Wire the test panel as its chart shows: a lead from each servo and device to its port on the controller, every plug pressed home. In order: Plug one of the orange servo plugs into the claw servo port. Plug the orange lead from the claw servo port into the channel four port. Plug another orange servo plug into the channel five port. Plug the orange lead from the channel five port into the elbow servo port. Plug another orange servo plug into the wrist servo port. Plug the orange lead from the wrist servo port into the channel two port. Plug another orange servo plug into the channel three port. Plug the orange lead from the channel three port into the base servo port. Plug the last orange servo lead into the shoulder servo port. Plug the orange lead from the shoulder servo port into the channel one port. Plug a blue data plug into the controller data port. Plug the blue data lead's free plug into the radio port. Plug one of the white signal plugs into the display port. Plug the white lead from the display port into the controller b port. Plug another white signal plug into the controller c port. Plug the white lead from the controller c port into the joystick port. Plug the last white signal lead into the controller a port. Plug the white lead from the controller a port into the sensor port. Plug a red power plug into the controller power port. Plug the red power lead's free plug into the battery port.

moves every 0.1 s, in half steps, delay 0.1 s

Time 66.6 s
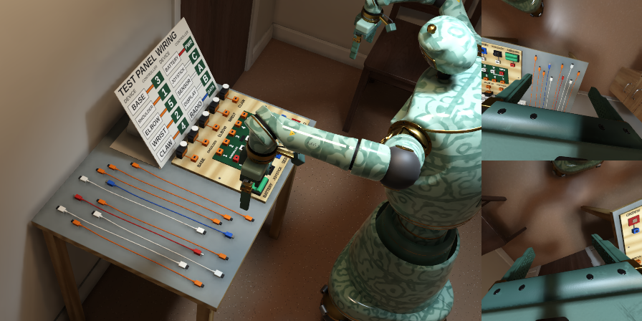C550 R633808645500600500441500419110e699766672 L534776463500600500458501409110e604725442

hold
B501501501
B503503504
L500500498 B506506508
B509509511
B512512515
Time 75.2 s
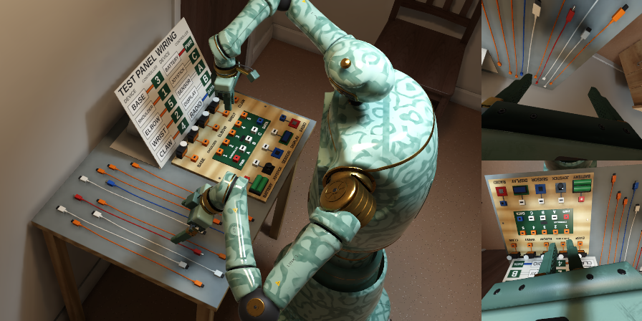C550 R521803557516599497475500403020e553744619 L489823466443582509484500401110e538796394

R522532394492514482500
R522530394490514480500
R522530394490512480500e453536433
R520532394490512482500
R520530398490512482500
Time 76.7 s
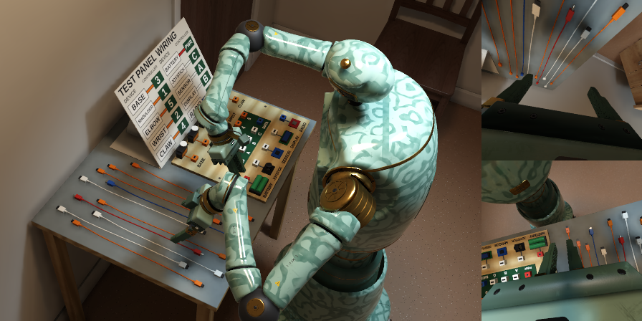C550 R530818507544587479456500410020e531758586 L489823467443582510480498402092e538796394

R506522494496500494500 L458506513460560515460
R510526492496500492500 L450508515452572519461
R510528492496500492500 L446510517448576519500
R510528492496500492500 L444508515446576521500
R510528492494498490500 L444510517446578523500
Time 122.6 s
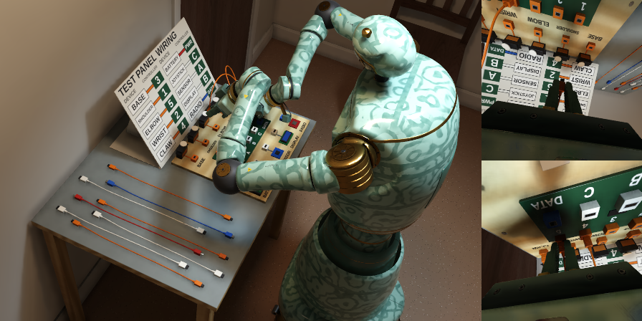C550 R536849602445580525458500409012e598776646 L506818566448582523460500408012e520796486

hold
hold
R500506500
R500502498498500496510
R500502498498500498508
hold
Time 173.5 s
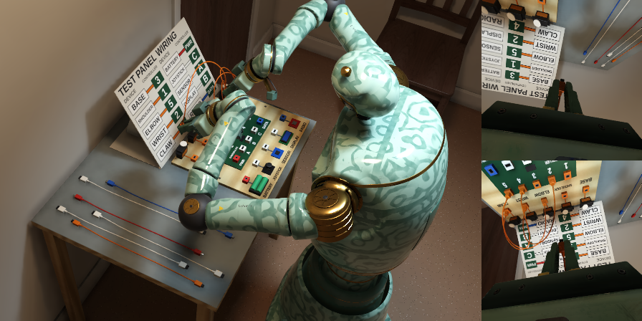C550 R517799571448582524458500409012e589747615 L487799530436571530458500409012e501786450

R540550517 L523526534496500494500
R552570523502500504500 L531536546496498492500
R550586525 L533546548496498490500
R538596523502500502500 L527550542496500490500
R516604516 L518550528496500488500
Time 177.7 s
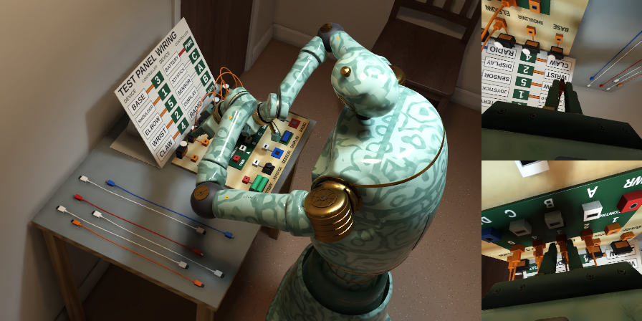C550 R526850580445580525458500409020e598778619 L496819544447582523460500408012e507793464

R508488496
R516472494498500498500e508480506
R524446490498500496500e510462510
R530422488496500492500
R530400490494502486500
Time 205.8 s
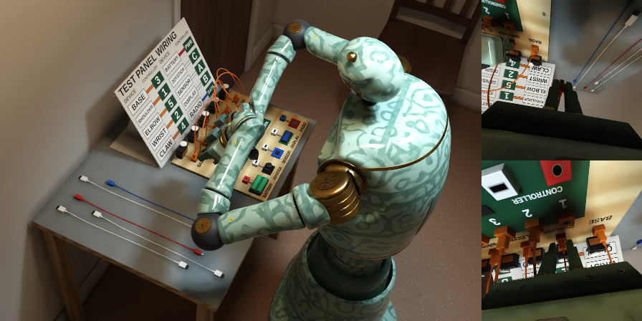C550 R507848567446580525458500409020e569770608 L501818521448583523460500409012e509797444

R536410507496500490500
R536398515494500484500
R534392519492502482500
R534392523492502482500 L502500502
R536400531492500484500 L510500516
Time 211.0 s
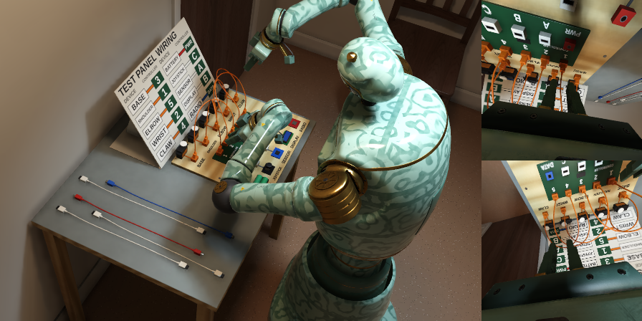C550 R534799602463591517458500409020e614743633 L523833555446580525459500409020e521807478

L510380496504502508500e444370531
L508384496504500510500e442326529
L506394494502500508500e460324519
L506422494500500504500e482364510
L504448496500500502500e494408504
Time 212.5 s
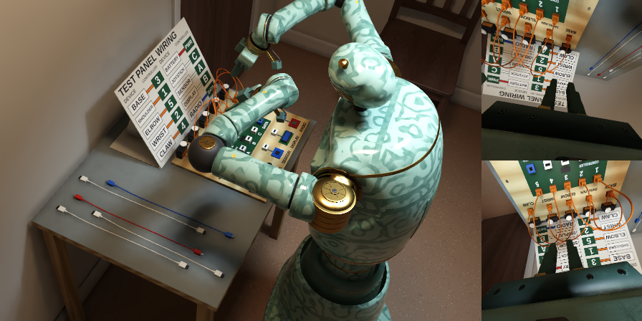C550 R520798591462591515463500407020e601743629 L515799543438575525463500407020e504762476

B519533537
B519532535
B516528531
B513522524
L504498500500500502500 B508513515
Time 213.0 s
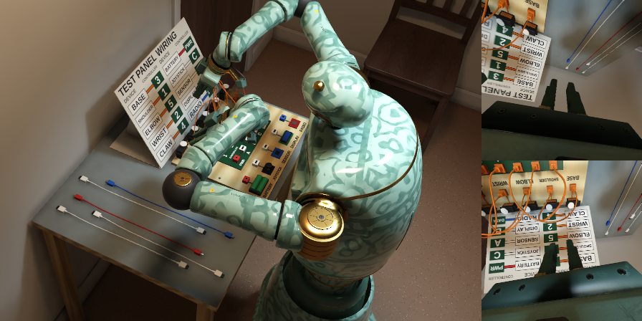C550 R494799565461591510475500403020e569743612 L494799517436575517475500403020e492762449

hold
L504498504
hold
hold
R504502484498500494500 L488504488492510502500e496502486
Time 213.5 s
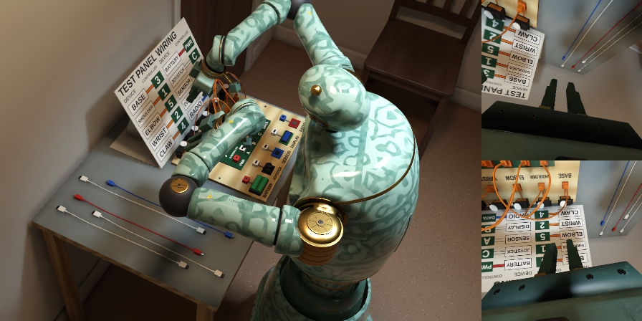C550 R491799562460591509477500403020e563743609 L492799513435574516476500403020e490762443

R514506470496502488500 L476510480482522506500e492508468
R523514444496504478500 L455518461468538512500
R531520420492506470500 L435526447456552515500
R535524405491506462500 L423534435448562519500
R539524401489506460500 L419534433442566521500
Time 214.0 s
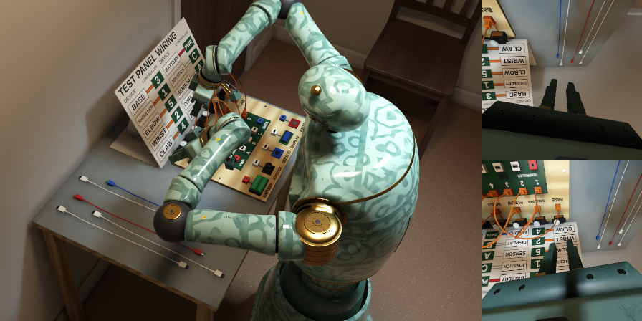C550 R496802548478597506474500403020e554739603 L480804504434573518448473419020e488770431

R542524399489508460500 L417534433440566523500e516556398
R541524401487508460500 L417534435440566525500
R540530399487506460500 L419536439438568525500
R540534399485506460500 L423536449438568527500
R539538401485506462500 L431536465438566527500
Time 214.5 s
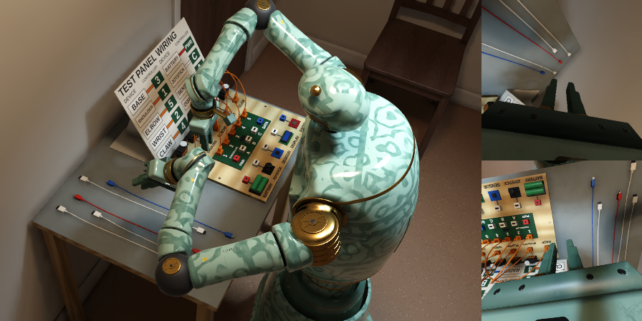C550 R506809521515599496468501405020e536737586 L458814487431568522428431488020e491782405

R539544403485506464500 L436536479436566527500
R539548405485506464500 L440536489436566529500
R539550407485508464500 L442536493436566531500
R539552409485508464500 L442536495436564531500
R537558415485506466500e473598450 L444534497436562531500
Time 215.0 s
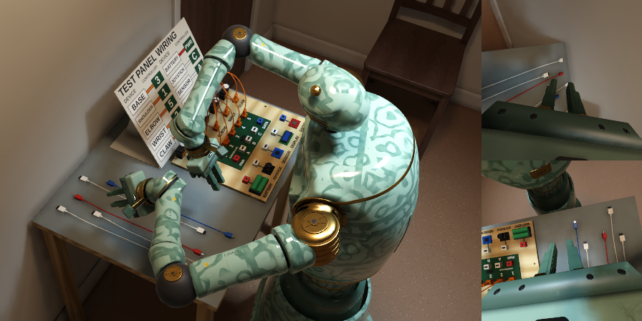C550 R516822496547586482462501407020e522750570 L441824483428563527466433566020e493778397

R533572428484506468500e485620460 L448536505434562531500e488474520
R527584448484504470500e500634468 L452534513436560533500e486474532
R522594468486502472500e516636472 L456530519438556533500
R516594484488502476500e524620474 L464528523444550529500
R512576492492502484500e526592478 L474520520458538521500
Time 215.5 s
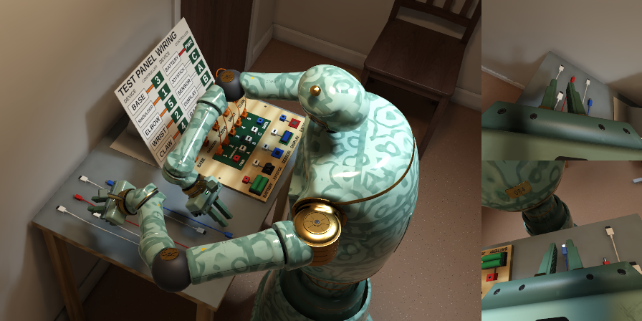C550 R523842481569566470460501408020e519781558 L427834485426559532526481595020e490773403

R508550496494502490500e522562486 L484512514474524514500
R506524498e512534492 L494504508486512508500
R502510500500500500500
hold
hold
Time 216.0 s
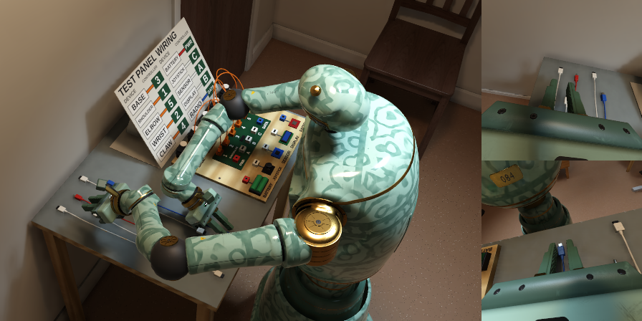C550 R524851480573560467459500409020e523795554 L424837488426558534542500591020e489771409

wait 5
R500502502500496500500
R500504506500494500500
R502506504
R502506502
R502510500
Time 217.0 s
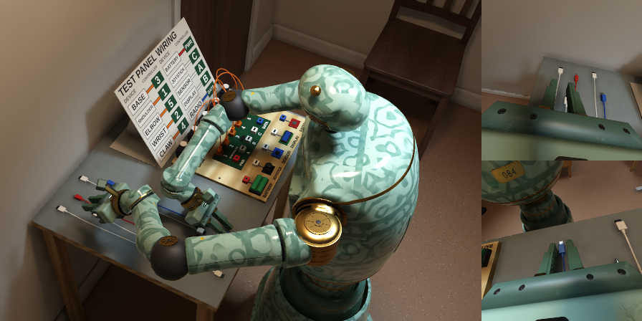C550 R524852481574560469461500408020e523796554 L424837488426558534542500591020e489771409

R500512500
R500512500
R502512500
R502510500
R502506500
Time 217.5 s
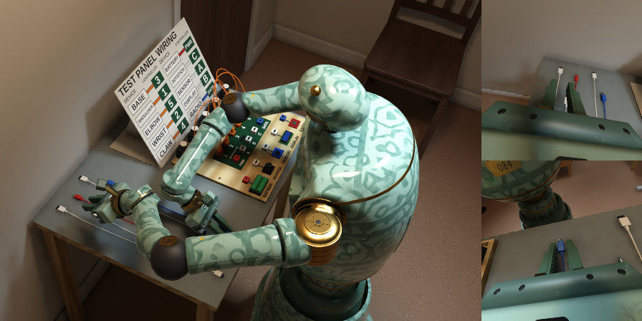C550 R524855481574560469462500408020e524797552 L424837488426558534542500591020e489771409

hold
R502502500500500500480
hold
hold
hold
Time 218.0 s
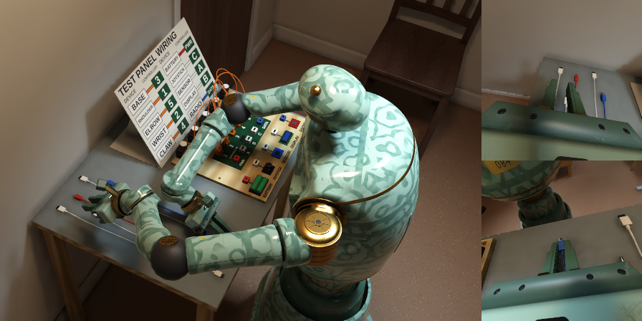C550 R524856481574560469462500408012e524798552 L424837488426558534542500591020e489771409

hold
hold
R502500500504500506500 L502498502
R502496500506500514500 L504498506
R500488500510500526500 L508498512
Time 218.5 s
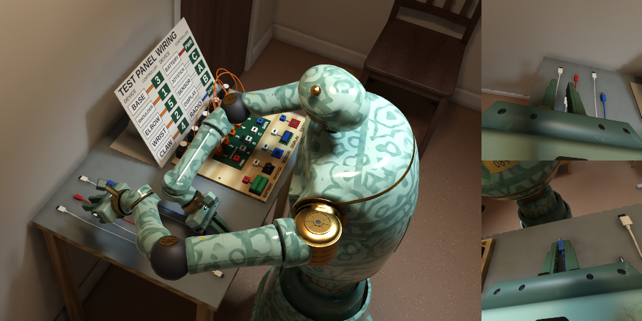C550 R524856481572563470462500408012e524797553 L425837488426558534542500591020e489771409

R500480500513500536500 L510500520
R500478500515500540500 L513504534
R500478498515500540500 L519510548
R498482498515500538500 L525520568
R500484500513500536500 L529528582
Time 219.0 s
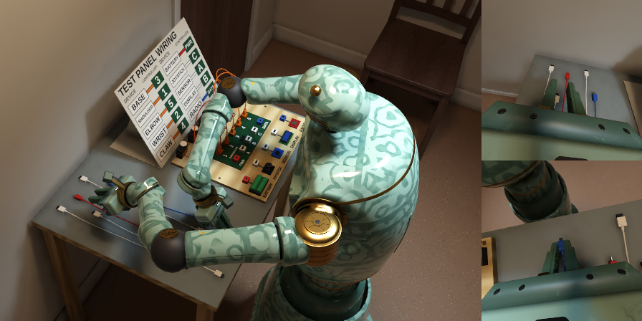C550 R524852481547586481462500408012e521787558 L428839497426558534542500591020e488773415

R500486500514500532500 L531532590
R500486500514500532500 L531532592500502502500
R500488498512500528500 L529538580
R502492500508500520500 L523544562
R502494500504500512500 L513540536
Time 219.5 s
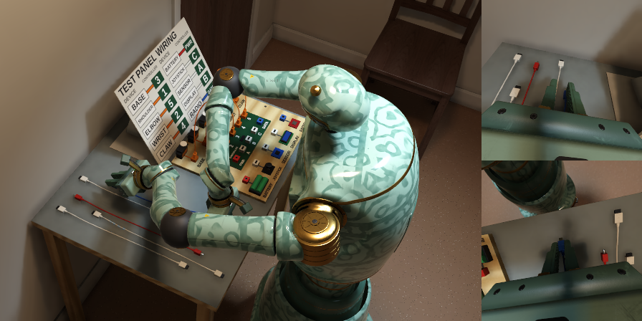C550 R524849481520598492461500408012e517776555 L436848520426558534542500591020e491782436

R502496500502498506500 L506532516
L502516504
R500500498502500500500
R500500500
hold
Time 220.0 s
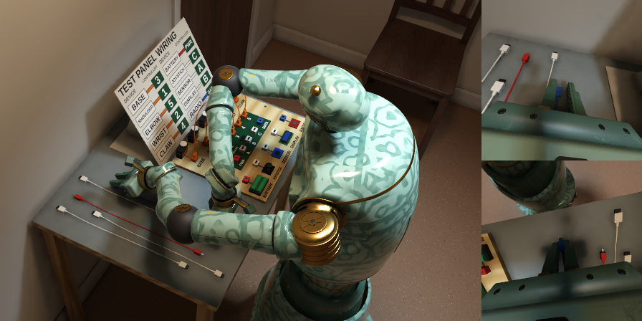C550 R524849481516598494462500408012e517773554 L437854523426557534542500591020e494788442

hold
hold
hold
L500498498
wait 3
L502502496502498500500
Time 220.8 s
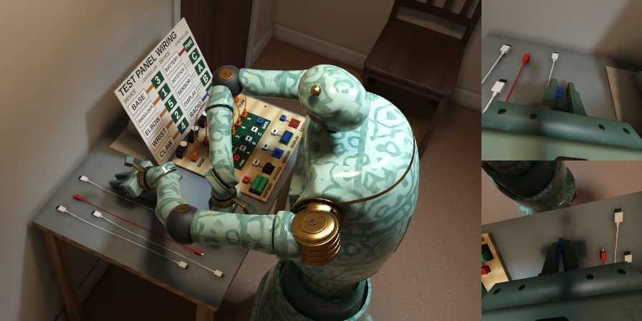C550 R524849481516598494462500408012e517773554 L437854523426557534542500591020e494788442

L506506492502496500500
L504506492
L502506496
L500510500
L502512500
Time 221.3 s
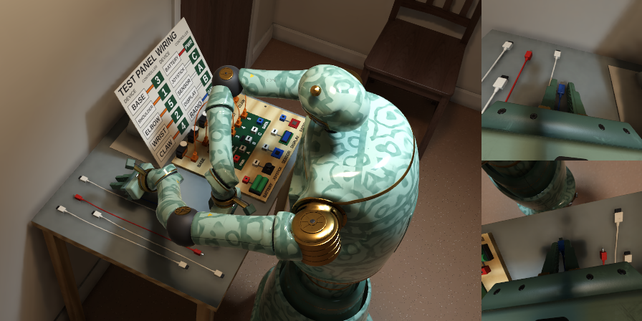C550 R524849481516598494462500408012e517773554 L437856522425557534541500591020e494789441

L502512500
L502510500
L500508500
L500506500
L502504500
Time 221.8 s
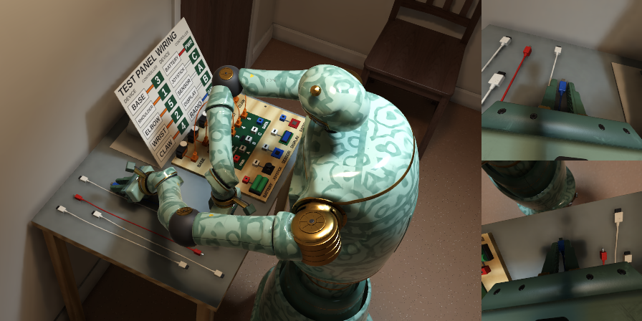C550 R524849481516598494462500408012e517773554 L437859522425557533541500591020e495791442

hold
hold
L502502500498500498480
hold
hold
L500502498500500500500
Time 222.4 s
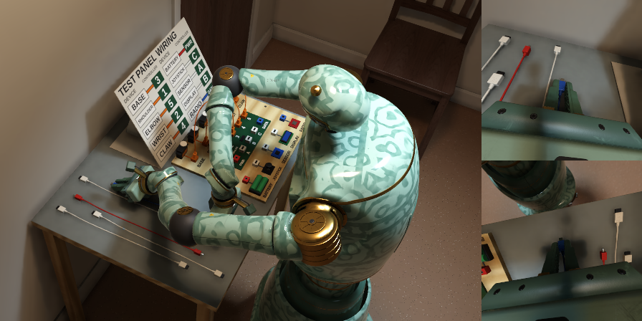C550 R524849481516598494462500408012e517773554 L438859522425558533541500591012e496791443

hold
hold
R500488508500500502500 L506488490
R500472520500500504500 L512472480502496496500e484476474
R495452542504500508500 L519446466514488490500e477466448
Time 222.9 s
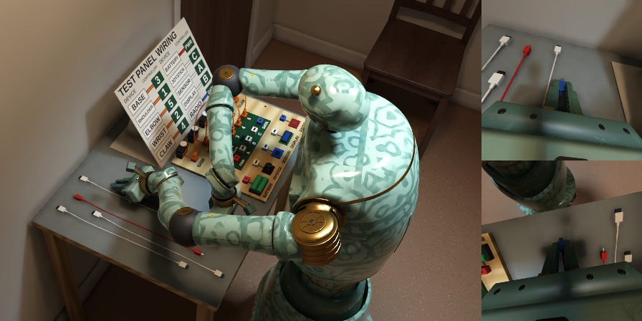C550 R524848482516599494462500408012e517773554 L438858521425558533541500591012e495791441

R493438562506500512500 L523428448526478482500
R487432578508500516500 L521418432542462473500
R483432586510500518500e527434572 L519418424555450465500
R479434588510500520500 L517418424563440461500
R473438578510498520500 L517424430565436461500
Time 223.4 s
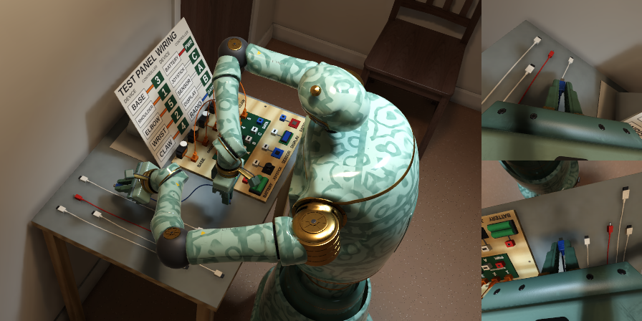C550 R521832499503600498462499408012e521757569 L443840507429563531512467594012e490783420

R461444561512498520500 L517432440567432465500e507500436
R451452541512496520500 L517442452566430467500e509506454
R444458527510494522500 L517448460568426469500e510514470
R440460521510494524500 L519450466568424471500e510516478
R440462517510494524500 L520454468568424473500e508516484
